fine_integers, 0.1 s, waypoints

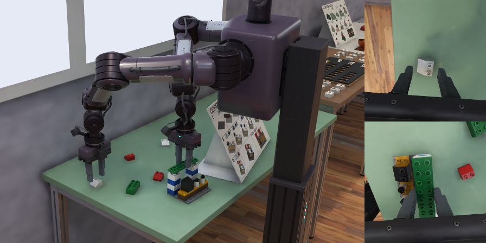R 253 65 107, -1 0 -100, 97 -25 -1, 31. L 529 196 43, 0 0 -100, -20 -98 0, 45. Base. Camera -377 1435 917, 39 -83 -40, -90 -44 4
25311,6495,10687,-24811,-19192,42,3092,52872,19577,4304,-31252,3167,19,4460,0,0,0

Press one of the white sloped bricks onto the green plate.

25317,6503,10177,-24816,-19194,50,35,52941,19671,1926,-31313,3007,3,4460,29,9,2
